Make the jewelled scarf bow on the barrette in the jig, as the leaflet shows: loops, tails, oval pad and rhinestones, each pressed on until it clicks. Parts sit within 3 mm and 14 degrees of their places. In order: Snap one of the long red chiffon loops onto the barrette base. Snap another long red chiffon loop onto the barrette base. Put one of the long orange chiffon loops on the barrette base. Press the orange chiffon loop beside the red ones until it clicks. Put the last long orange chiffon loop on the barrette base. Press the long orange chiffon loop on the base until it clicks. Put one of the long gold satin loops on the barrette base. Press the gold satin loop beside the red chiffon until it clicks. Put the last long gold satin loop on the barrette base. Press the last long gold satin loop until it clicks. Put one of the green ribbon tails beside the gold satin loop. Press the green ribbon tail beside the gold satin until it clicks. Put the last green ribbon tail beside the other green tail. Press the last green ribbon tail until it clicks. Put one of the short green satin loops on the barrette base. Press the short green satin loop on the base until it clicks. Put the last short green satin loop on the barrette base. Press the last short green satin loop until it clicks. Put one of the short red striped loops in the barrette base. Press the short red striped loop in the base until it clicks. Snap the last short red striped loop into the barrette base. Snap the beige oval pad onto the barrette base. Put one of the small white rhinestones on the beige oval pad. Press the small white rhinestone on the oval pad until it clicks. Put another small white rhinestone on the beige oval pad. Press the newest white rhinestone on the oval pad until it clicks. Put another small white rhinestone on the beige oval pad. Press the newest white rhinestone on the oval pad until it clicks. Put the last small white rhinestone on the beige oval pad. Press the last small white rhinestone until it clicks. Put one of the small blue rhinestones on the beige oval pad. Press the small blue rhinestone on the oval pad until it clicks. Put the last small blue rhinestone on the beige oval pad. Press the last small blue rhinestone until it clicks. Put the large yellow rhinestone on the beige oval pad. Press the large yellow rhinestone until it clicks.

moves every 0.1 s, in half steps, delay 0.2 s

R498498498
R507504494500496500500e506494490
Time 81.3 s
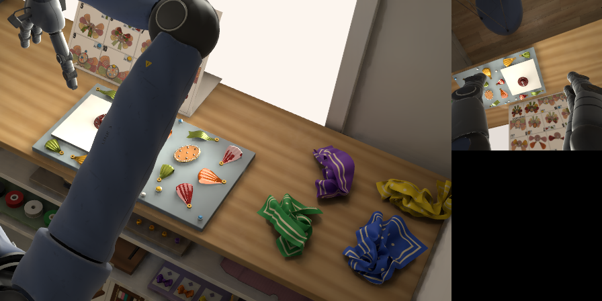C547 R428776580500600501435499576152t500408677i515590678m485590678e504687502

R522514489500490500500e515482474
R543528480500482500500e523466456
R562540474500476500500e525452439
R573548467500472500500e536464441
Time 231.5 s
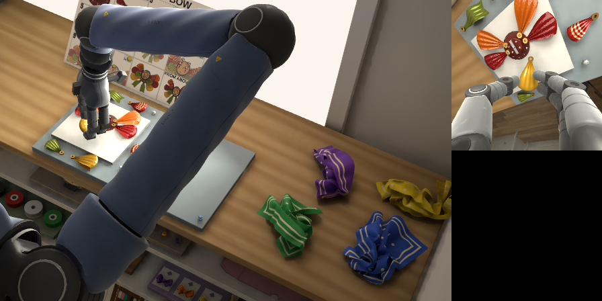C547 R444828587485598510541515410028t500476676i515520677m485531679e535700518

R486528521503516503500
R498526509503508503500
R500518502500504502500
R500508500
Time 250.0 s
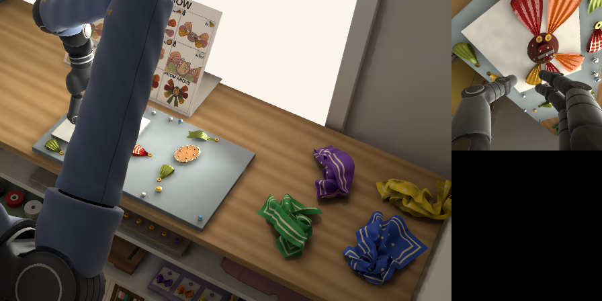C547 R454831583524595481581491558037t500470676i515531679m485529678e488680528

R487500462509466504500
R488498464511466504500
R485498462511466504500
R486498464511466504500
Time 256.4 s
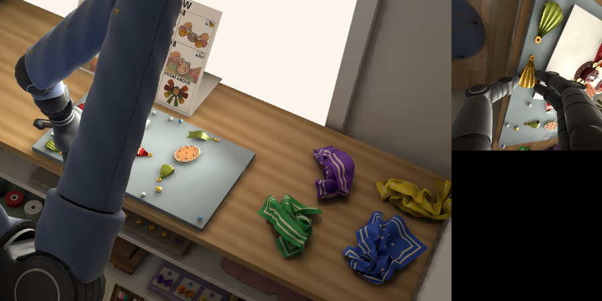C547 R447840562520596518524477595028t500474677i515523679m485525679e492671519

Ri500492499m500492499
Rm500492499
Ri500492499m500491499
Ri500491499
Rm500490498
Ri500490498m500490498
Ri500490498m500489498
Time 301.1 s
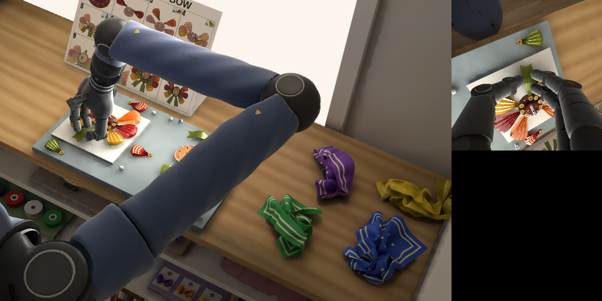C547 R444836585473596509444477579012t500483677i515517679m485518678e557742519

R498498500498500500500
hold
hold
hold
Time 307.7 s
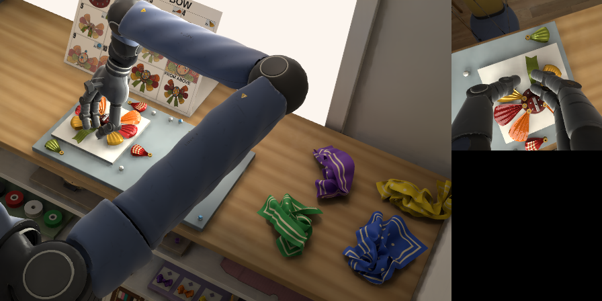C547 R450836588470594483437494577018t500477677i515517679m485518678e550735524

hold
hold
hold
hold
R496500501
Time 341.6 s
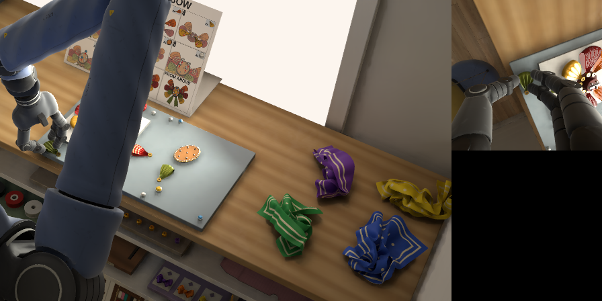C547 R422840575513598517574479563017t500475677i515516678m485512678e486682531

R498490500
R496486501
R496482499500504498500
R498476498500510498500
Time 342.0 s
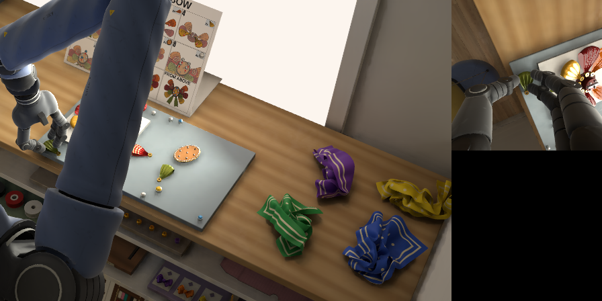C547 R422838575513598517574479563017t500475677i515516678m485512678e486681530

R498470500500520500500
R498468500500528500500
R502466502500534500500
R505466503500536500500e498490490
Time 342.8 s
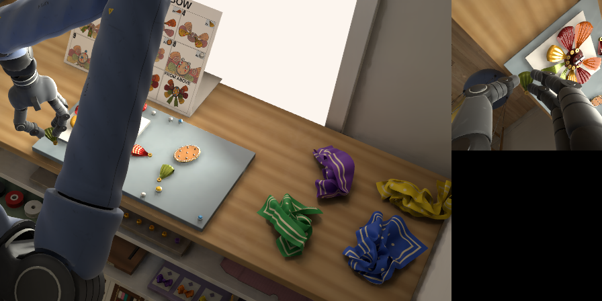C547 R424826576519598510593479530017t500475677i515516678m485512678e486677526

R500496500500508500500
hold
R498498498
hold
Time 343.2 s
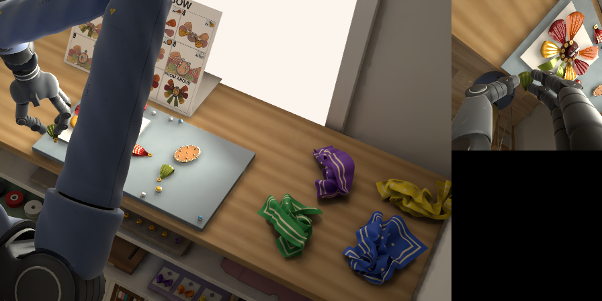C547 R425825576520598508595479522017t500475677i515516678m485512678e486677526

hold
R500498502500506500500
R505496503500516500500
R511496504500526500500
R515494505502532500500
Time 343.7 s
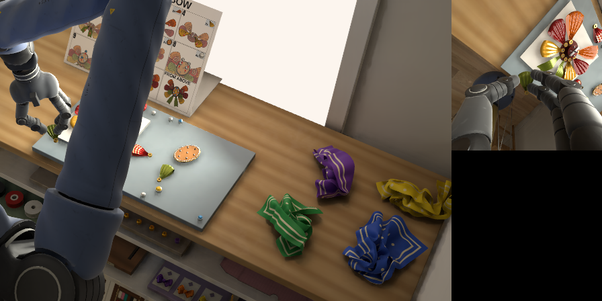C547 R425825576520598508596479519017t500475677i515516678m485512678e487677526

R518494506502536500500
R516496507502536500500e506510507
R516496507502538498500
R514496507502538498500
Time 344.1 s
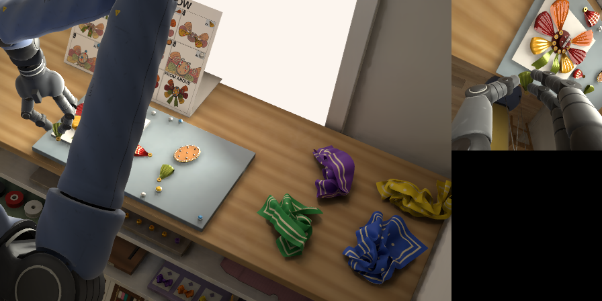C547 R429824577521598504598479495017t500475677i515516678m485512678e490679527

R514496507500536500500
R516494507500536500500
R516494507502538498500
R514494507502536498500
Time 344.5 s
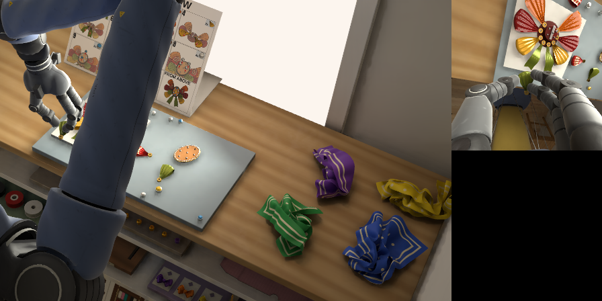C547 R433824579522598498593479469017t500475677i515516678m485512678e493681528

R514494509502536498500
R516494509502538500500e517512504
R516496507502538500500
R516496507502536498500
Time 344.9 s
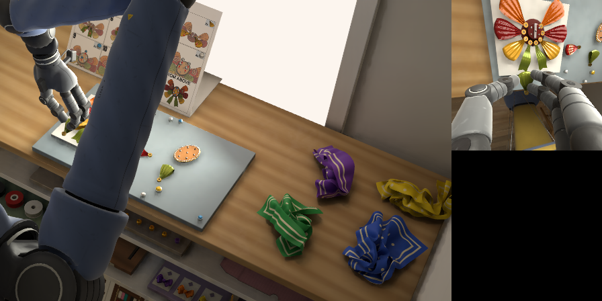C547 R436823581521597493580479444017t500475677i515516678m485512678e496684529

R516496507500536498500
R516496507500536498500
R518496508502536498500
R516496509502536498500
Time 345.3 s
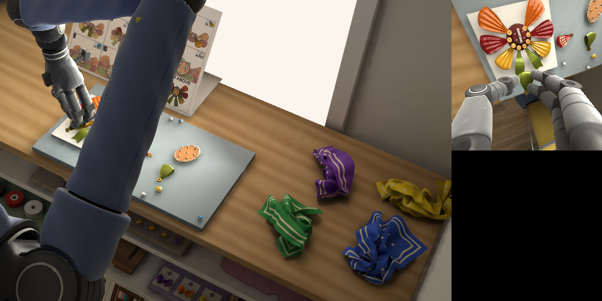C547 R440822582519597488561479424017t500475677i515516678m485512678e500687530

R516496507500538498500
R516496507500538498500e521516502
R516496509502536498500
R516496509502536498500
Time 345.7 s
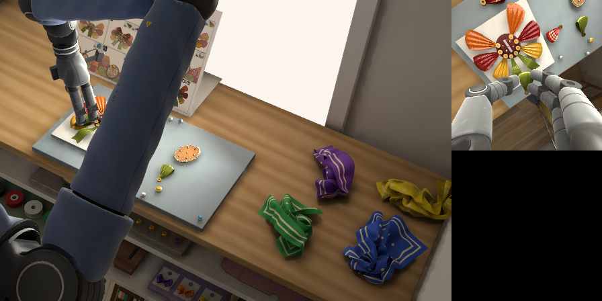C547 R444822584516597483538478410017t500475677i515516678m485512678e505690530

R516496507502536500500e516504497
R518498506500538500500e506490490
R518498506500538498500
R516500507500536498500
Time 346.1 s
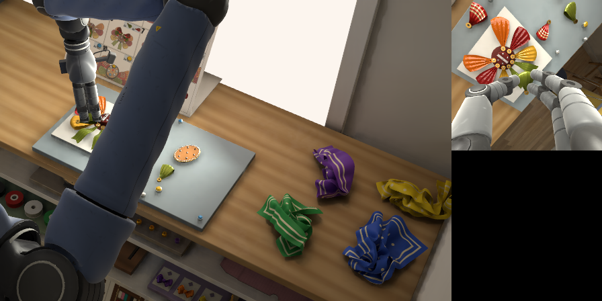C547 R449822586512597480511479403017t500475677i515516678m485512678e508690529

R518502508502536500500
R518502508502536498500
R518502506500538498500e527520500
R514502507500536498500
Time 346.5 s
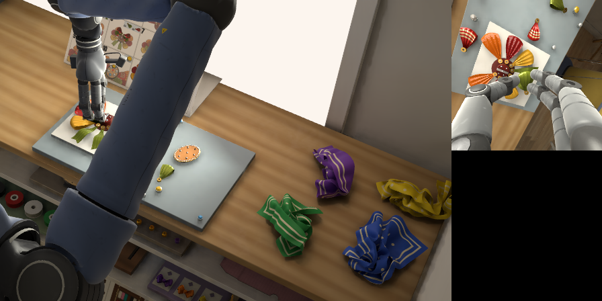C547 R453822588507597478484479403017t500475677i515516678m485512678e514694529

R516504509500536498500
R518504508500536498500
R518504506500536500500
R517504504500536500500
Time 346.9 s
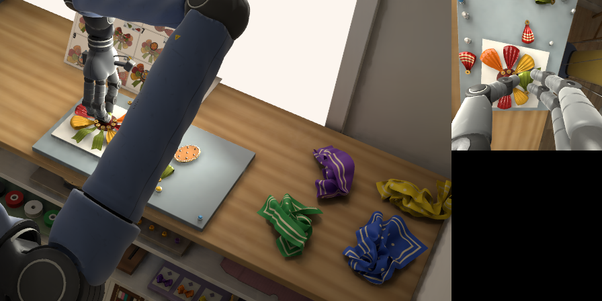C547 R457823589502597476458479412017t500475677i515516678m485512678e520699528

R518506506500538498500
R516508507500536498500
R509514504500532498500
R504516501500526498500
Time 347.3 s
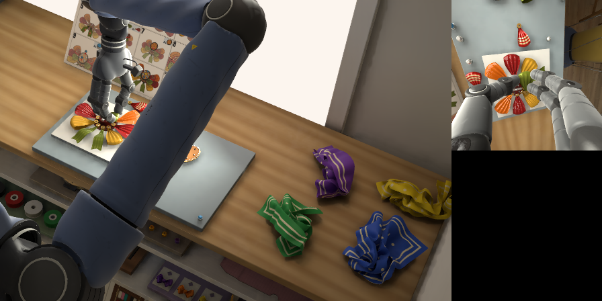C547 R461825591496597476435479427017t500475677i515516678m485512678e528705527

R500514500500516500500
R498510500500510500500e508512500
R498504498
hold
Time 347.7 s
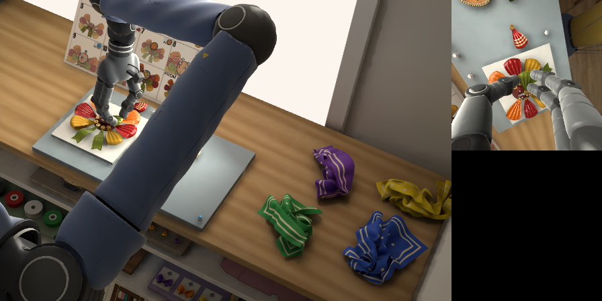C547 R462828592492597477424479439017t500475677i515516678m485512678e532709527

hold
hold
hold
hold
hold
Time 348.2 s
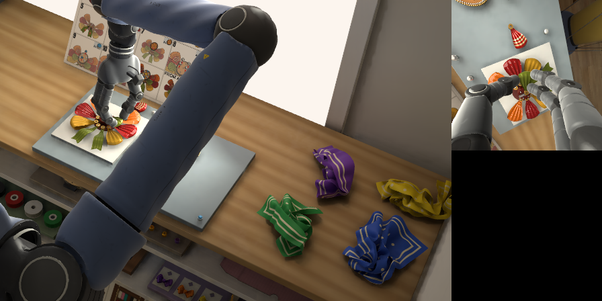C547 R462829591492597477423479440017t500475677i515516678m485512678e532709527

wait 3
R498500498500502500500
hold
R498504498502502502500
R495506497
hold
R495502497502502500500
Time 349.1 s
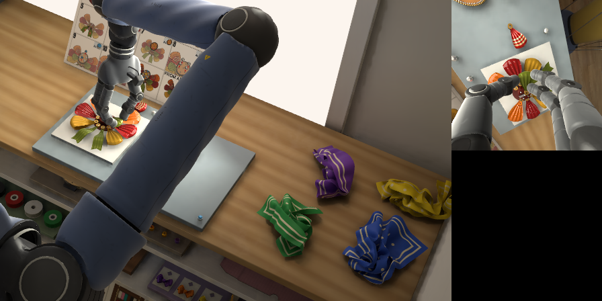C547 R462830591491597478422479441017t500475677i515516678m485512678e534710526

R496502499
hold
R496500499
hold
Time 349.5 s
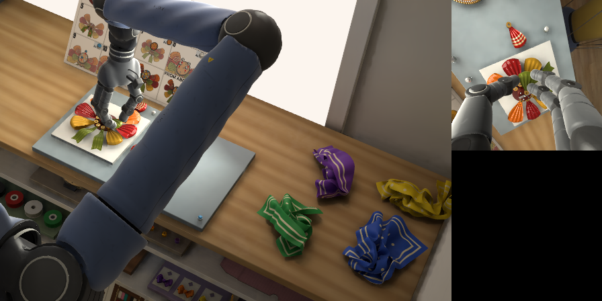C547 R462831591491597479422480441017t500475677i515516678m485512678e534711526

hold
hold
hold
R498498498
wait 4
R498500498
hold
R500500500
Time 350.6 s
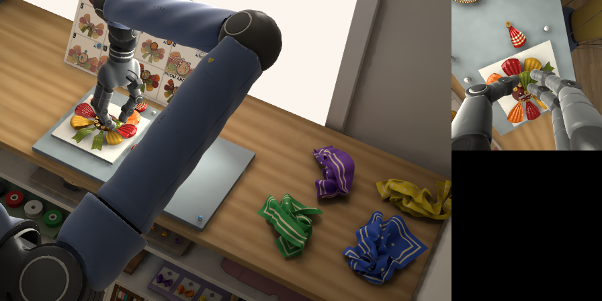C547 R462831591491597479422480441017t500475677i515516678m485512678e534711526

R500500500
R498502498
hold
R498500498
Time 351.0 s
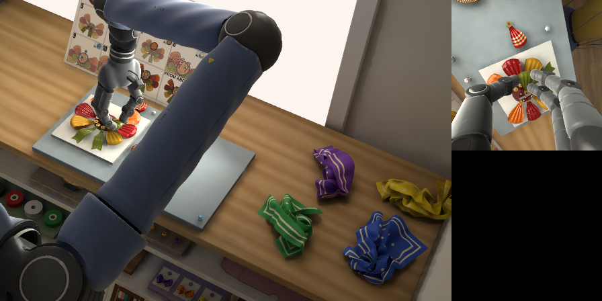C547 R462832591491597479422480441017t500475677i515516678m485512678e534711526

R498500498
R498502498
hold
hold
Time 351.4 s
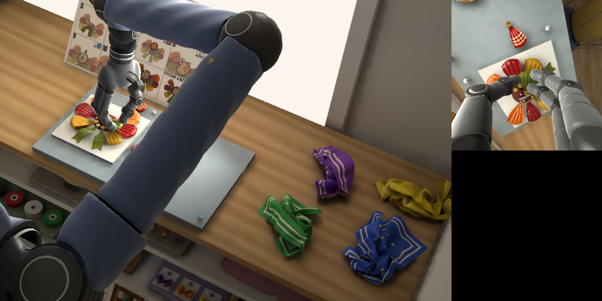C547 R462832591491597479422480441017t500475677i515516678m485512678e535712527

hold
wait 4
Rt500498499i500501500m500499500
Ri500501500m500499500
Ri500499500m500499500
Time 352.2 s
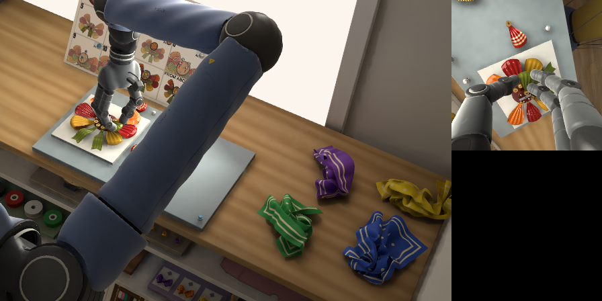C547 R462832591491597479422480441017t500474677i515516678m485512678e535712527

Rt500497500i500499500m500501500
Rt500496501m500500499
Rm500500499
Rm500500501
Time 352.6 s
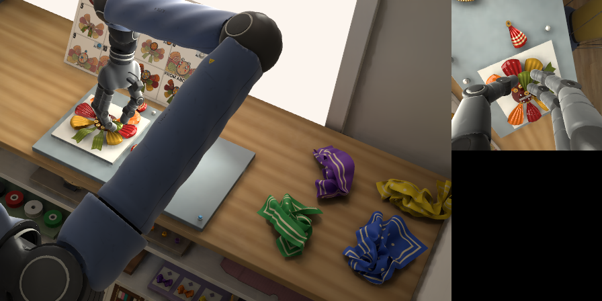C547 R462832591491597479422480441020t500471676i515516678m485512678e535712527

Rm500500501
Rt500499500
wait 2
R498494498
R496490501
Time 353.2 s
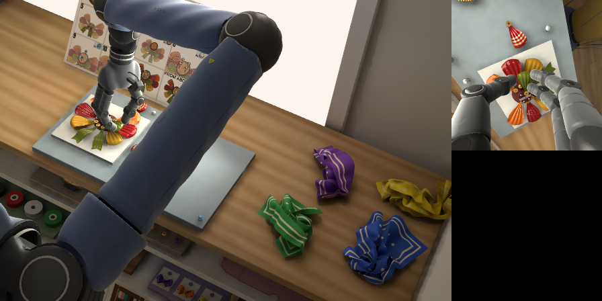C547 R462832591491597479422480441023t500468677i515516678m485512679e535712527

R495488505497498495500e466480514
R494488510491496488500e432462527
R491488514490496484500e407454533
R493490516490494482500
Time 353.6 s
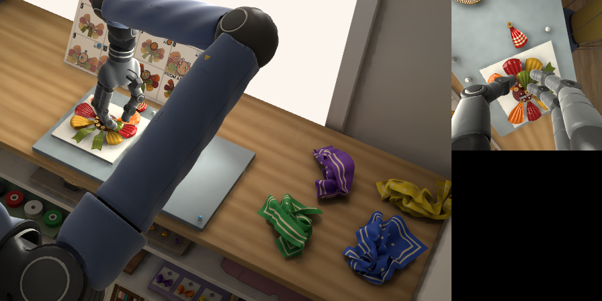C547 R462831592495597476422481441023t500468677i515516678m485512679e527707529

R495494515490494482500
R495496513490494482500e401474534
R496498509493496485500e406470527
R493498508495498487500
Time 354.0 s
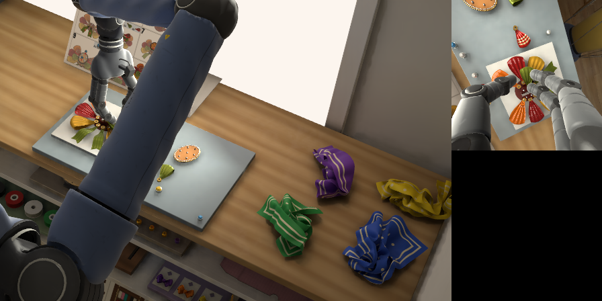C547 R462830595508595469422486439023t500468677i515516678m485512679e508700536

Re458496513
R498502500500498498500
R500502498
R498504498
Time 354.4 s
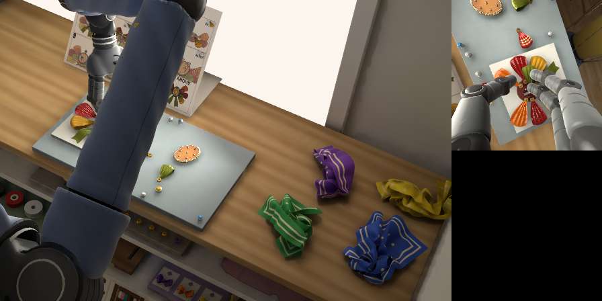C547 R461830596513593466422489438023t500468677i515516678m485512679e498697538

R498502498
R498502498
R498502498
R498502498
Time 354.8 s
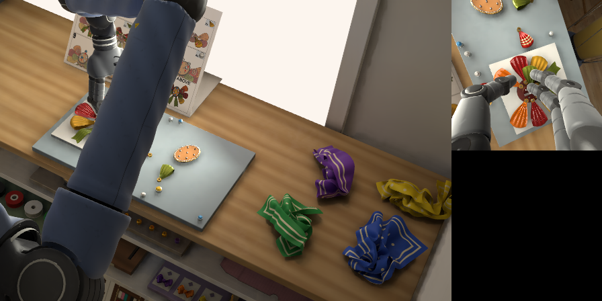C547 R461831596513593467422489438023t500468677i515516678m485512679e498698538

R498502498
R498504498
hold
R498502500
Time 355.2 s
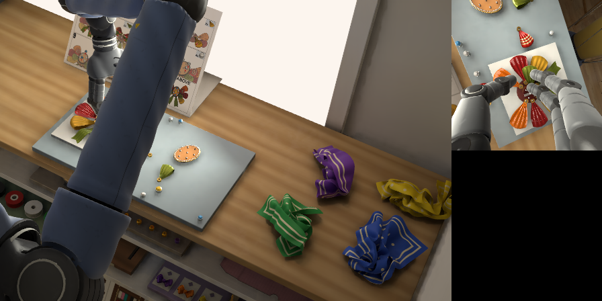C547 R461832596513593467422489438022t500468677i515516678m485511678e498698538

hold
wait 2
R498496498
R498490498
R497482497
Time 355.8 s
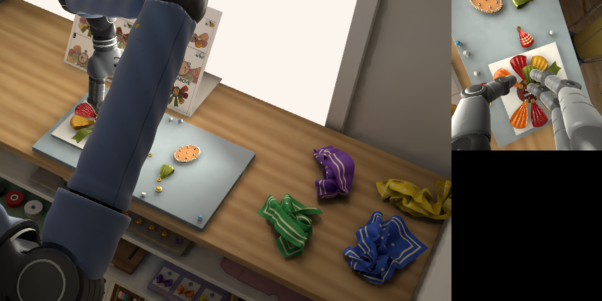C547 R461832596513593467422489438023t500468677i515516678m485511678e498698538

R499478494
R503478493
R505484493
hold
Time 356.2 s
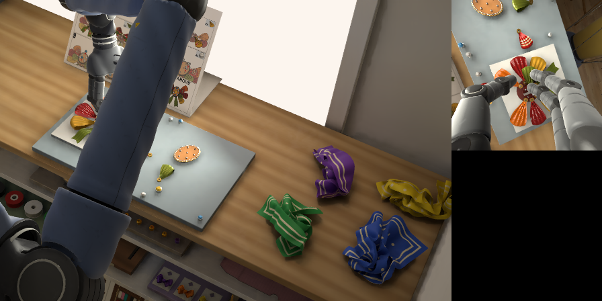C547 R461828596513593467422489438023t500468677i515516678m485512678e499696537

R498496498
hold
hold
R507496492502506500500t500505500i500510500m500514500
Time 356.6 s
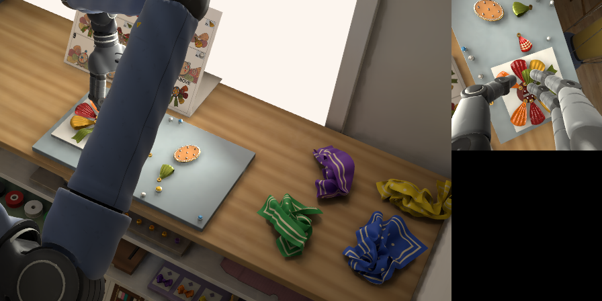C547 R462827595513593467422489438023t500468677i515516678m485512678e499695536

R515494486504514501500
R525494476507522503500
R532494468511528502500t500501500
R535494464511530502500e592506455
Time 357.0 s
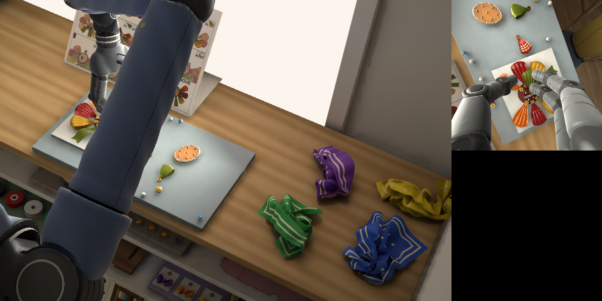C547 R465826593511594468418490443028t500473677i515523678m485523678e508695533

R535494464511532504500
R533494466511532504500
R536496467511532502500
R535496465509532502500
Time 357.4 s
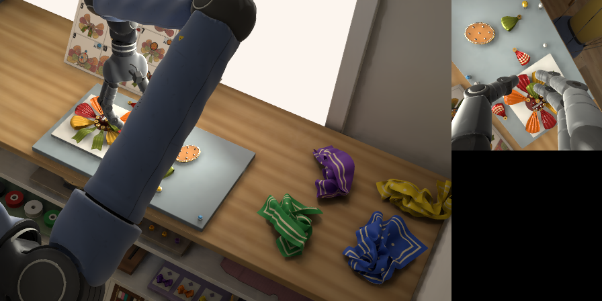C547 R472826586502597475408492463030t500473677i515526678m485525679e528697522

R533498462509530504500
R533498462511530504500e578518436
R533498462511532502500
R534498462511532502500
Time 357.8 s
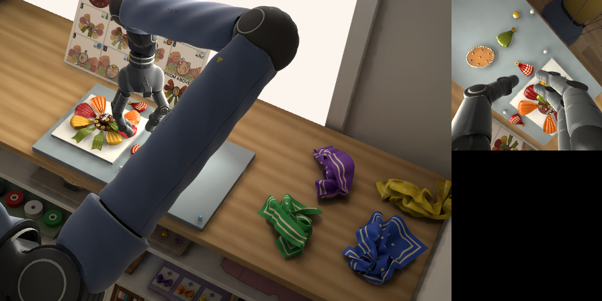C547 R480826579495598482402492484030t500473677i515526678m485525679e546700508

R535500464511530504500
R535502464511530504500
R533502464511532504500e560522429
R533504464511532502500
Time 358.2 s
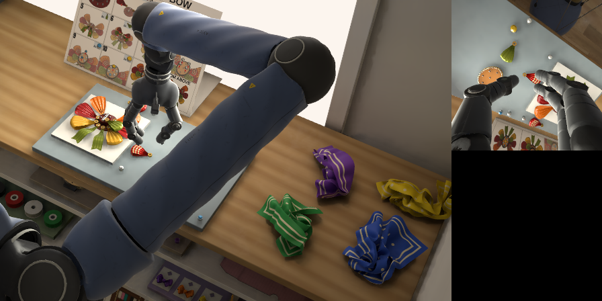C547 R488826571490599493401491507030t500473677i515526678m485525679e561705493

R533504464511530502500
R530510469509526502500
R523516474507522503500
R513516483504514501500
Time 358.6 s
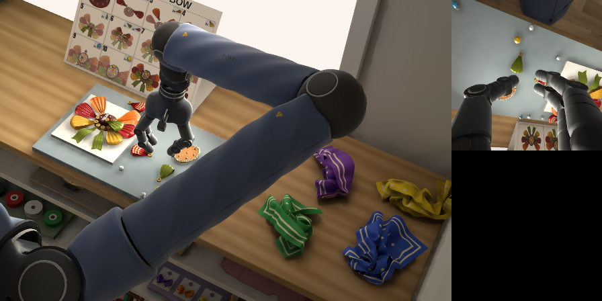C547 R495828564488599503405488529030t500473677i515526678m485525679e572710479

R506510488502508500500
R501504494502504500500
hold
hold
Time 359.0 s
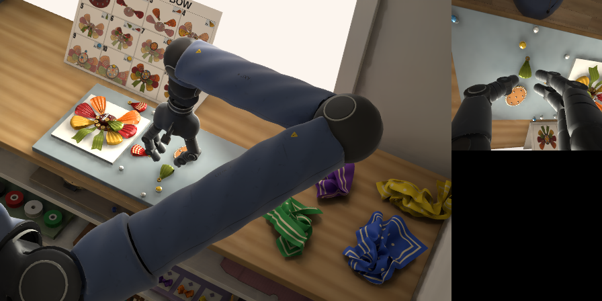C547 R499831561488599507408486538030t500473677i515526678m485525679e575713475

hold
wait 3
R498502500
R500506500
R500510498500498500500
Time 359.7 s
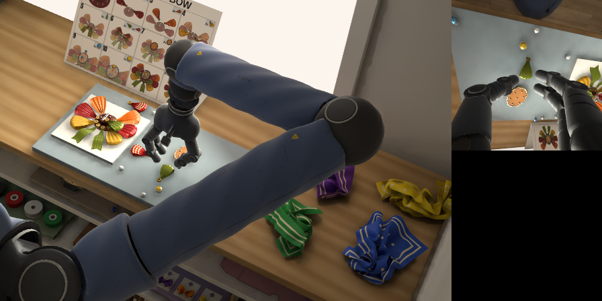C547 R499831561488599508409486538030t500473677i515526678m485525679e575713474

R500514498e502506502
R500516498
R500514498
R498516498
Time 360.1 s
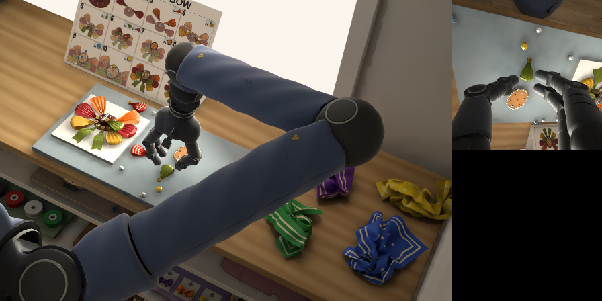C547 R499834560487599507408485537030t500473677i515526678m485525679e575714475

R498514498
R498514498
R496510499
R496506499
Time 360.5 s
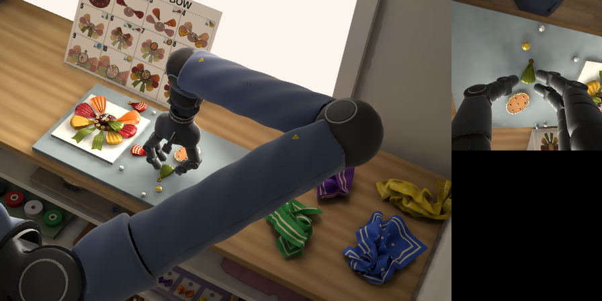C547 R499838560487599507408486537030t500473677i515526678m485525679e576716476

R496502501500498500500
hold
R498500498
R498500498
